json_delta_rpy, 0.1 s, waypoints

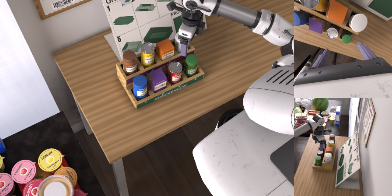R 627 -137 1043, -4 -2 -100, 49 -87 0, 90. Base. Camera 71 437 2067, 39 -27 -88, -57 -82 0

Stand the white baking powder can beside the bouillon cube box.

{"arm": {"position": {"x": -10.3, "y": 4.7, "z": 2.5}, "rotation": {"roll": -0.1, "pitch": 0.4, "yaw": 5.7}}, "base": {"forward": -0.4, "left": 0.0, "turn_left": 0.0}}
